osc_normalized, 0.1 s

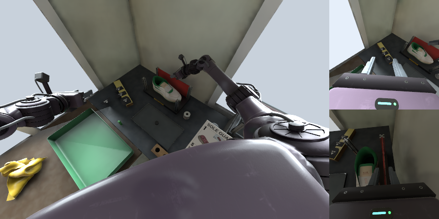R 720 -319 1027, 62 34 -71, 49 -87 0, 26. L 561 195 1224, 77 -28 -57, -35 -94 0, 51. Base. Camera 121 -24 1625, 49 -19 -85, -35 -94 0

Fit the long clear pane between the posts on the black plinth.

[0.002, 0.003, 0.041, 0.000, 0.000, 0.000, 0.26, 0.000, 0.000, 0.000, 0.000, 0.000, 0.000, 0.08, 0.000, 0.000, 0.000]
